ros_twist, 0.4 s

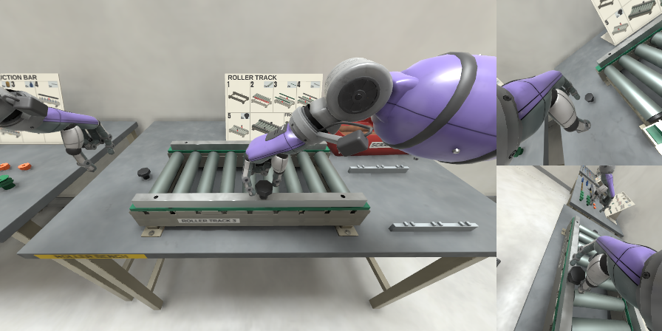R 448 -32 951, 0 0 -100, 26 96 0, 16, tips -4 24 125, 34 67 126, 6 44 70, -10 41 62. L 527 358 967, 0 0 -100, -100 -1 0, 33, tips 15 -13 124, 15 -80 126, 6 -43 74, -10 -40 66. Base. Head 0 39. Camera 202 0 1204, 78 0 -63, 0 -100 0

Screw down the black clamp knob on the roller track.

right_twist: {linear: {x: 0.000, y: 0.000, z: 0.000}, angular: {x: 0.00, y: 0.00, z: 0.00}}
right_gripper: {position: 0.000}
right_thumb: {thumb_x: 0.029, thumb_y: 0.019, thumb_z: -0.003}
right_index: {index_x: -0.017, index_y: -0.023, index_z: -0.008}
right_middle: {middle_x: 0.000, middle_y: 0.000, middle_z: 0.000}
right_ring: {ring_x: 0.000, ring_y: 0.000, ring_z: 0.000}
left_twist: {linear: {x: 0.000, y: 0.000, z: 0.000}, angular: {x: 0.00, y: 0.00, z: 0.00}}
left_gripper: {position: 0.034}
left_thumb: {thumb_x: 0.000, thumb_y: 0.000, thumb_z: 0.000}
left_index: {index_x: 0.000, index_y: 0.000, index_z: 0.000}
left_middle: {middle_x: 0.000, middle_y: 0.000, middle_z: 0.000}
left_ring: {ring_x: 0.000, ring_y: 0.000, ring_z: 0.000}
cmd_vel: {linear: {x: 0.000, y: 0.000}, angular: {z: 0.000}}
head: {pan: 0.00, tilt: 0.00}
